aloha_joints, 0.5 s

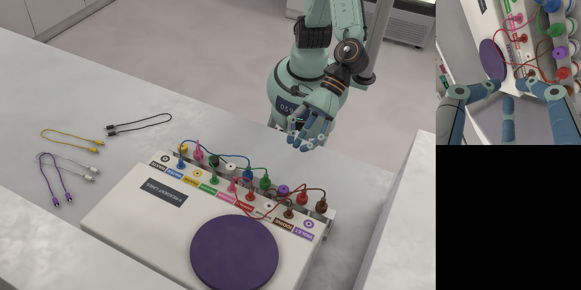R joints -30 15 99 -62 38 -57, 593 187 284, 73 -17 -66, -37 71 -59, 24, tips 0 -20 147, 17 10 147, -18 10 147. Torso joints 298. Base. Camera 1360 392 1027, -62 -35 -70, -50 86 1
[-0.520, 0.255, 1.726, -1.087, 0.662, -0.997, 0.17, 0.000, -0.020, 0.147, 0.017, 0.010, 0.147, -0.018, 0.010, 0.147, 0.298, 0.000, 0.000, 0.000]

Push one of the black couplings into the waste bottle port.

[-0.428, 0.142, 1.877, -1.118, 0.636, -1.326, 0.17, 0.000, -0.020, 0.147, 0.017, 0.010, 0.147, -0.018, 0.011, 0.147, 0.298, 0.000, 0.000, 0.000]
